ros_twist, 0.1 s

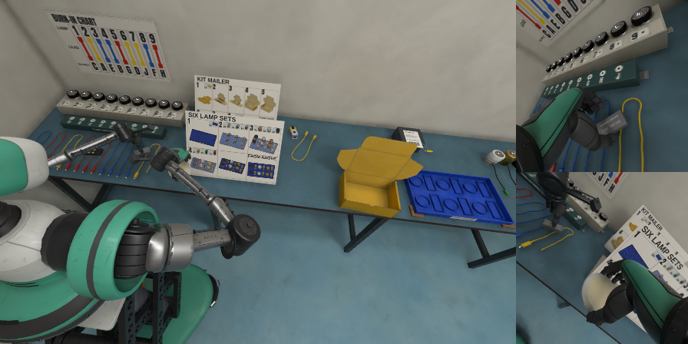R 421 -132 964, 0 0 -100, 99 15 0, 81, tips 15 1 125, 21 96 126, 4 97 125, -13 92 122, -28 93 108. L 599 137 853, 0 0 -100, -84 -54 0, 54, tips 15 -12 124, 21 -82 126, 4 -82 125, -12 -82 121, -28 -85 109. Base. Camera -96 -481 1746, 58 3 -82, 12 -99 5

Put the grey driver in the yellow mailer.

right_twist: {linear: {x: 0.000, y: 0.000, z: 0.000}, angular: {x: 0.00, y: 0.00, z: 0.00}}
right_gripper: {position: 0.066}
right_thumb: {thumb_x: 0.000, thumb_y: 0.000, thumb_z: 0.000}
right_index: {index_x: 0.000, index_y: 0.000, index_z: 0.000}
right_middle: {middle_x: 0.000, middle_y: 0.000, middle_z: 0.000}
right_ring: {ring_x: 0.000, ring_y: 0.000, ring_z: 0.000}
right_little: {little_x: 0.000, little_y: 0.000, little_z: 0.000}
left_twist: {linear: {x: 0.013, y: -0.001, z: -0.074}, angular: {x: -0.09, y: 0.00, z: 0.02}}
left_gripper: {position: 0.055}
left_thumb: {thumb_x: 0.000, thumb_y: 0.000, thumb_z: 0.000}
left_index: {index_x: 0.000, index_y: 0.000, index_z: 0.000}
left_middle: {middle_x: 0.000, middle_y: 0.000, middle_z: 0.000}
left_ring: {ring_x: 0.000, ring_y: 0.000, ring_z: 0.000}
left_little: {little_x: 0.000, little_y: 0.000, little_z: 0.000}
cmd_vel: {linear: {x: 0.000, y: 0.000}, angular: {z: 0.00}}
